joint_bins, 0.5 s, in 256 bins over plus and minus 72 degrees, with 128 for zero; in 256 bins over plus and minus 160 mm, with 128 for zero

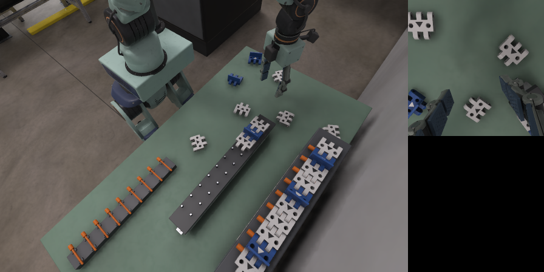R joints 6 33 47 114 -33 48 -10, 406 227 128, 0 -1 -100, 93 -36 0, 76. Torso joints 380. Base. Camera 598 -273 708, -36 30 -88, 74 66 -8

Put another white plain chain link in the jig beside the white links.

90 143 115 108 125 131 173 140 128 128 128 128
